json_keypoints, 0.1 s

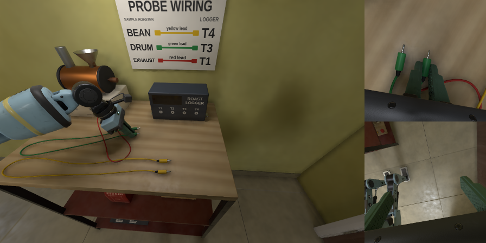R 278 -439 191, 0 0 -100, 0 -100 0, 110. L 563 246 21, 12 -36 -93, -95 -33 0, 12. Base. Head 4 40. Camera 223 6 390, 76 6 -65, 7 -100 0
{"right": {"points": [277.7, -438.8, 310.6, 277.7, -373.8, 190.6, 277.7, -503.8, 190.6]}, "left": {"points": [548.3, 288.3, 132.0, 547.9, 240.5, 20.8, 577.7, 250.8, 20.7]}, "base": [0.0, 0.0, 0.000], "head": [0.073, 0.707]}

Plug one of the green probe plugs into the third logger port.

{"right": {"points": [277.6, -438.9, 310.6, 277.6, -373.9, 190.6, 277.6, -503.9, 190.6]}, "left": {"points": [548.3, 288.4, 146.6, 553.4, 242.4, 35.4, 572.3, 248.9, 35.4]}, "base": [0.1, 0.0, 0.000]}
